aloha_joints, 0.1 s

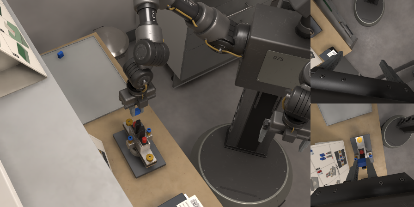R joints -14 133 10 116 -62 33 90, 398 -483 230, -1 0 -100, -69 73 0, 22. L joints 150 -7 -124 89 -46 60 -168, 457 -19 342, 0 0 -100, 0 100 0, 110. Torso joints 706. Base. Camera 1225 -267 1502, -56 -11 -82, -25 97 5
[2.614, -0.122, -2.167, 1.549, -0.797, 1.046, -2.935, 1.00, -0.246, 2.322, 0.177, 2.026, -1.089, 0.578, 1.578, 0.20, 0.706, 0.000, 0.000, 0.000]

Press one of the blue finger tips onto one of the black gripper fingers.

[2.614, -0.124, -2.166, 1.547, -0.798, 1.048, -2.934, 1.00, -0.295, 2.322, 0.204, 2.024, -1.060, 0.554, 1.610, 0.10, 0.705, 0.000, 0.000, 0.000]
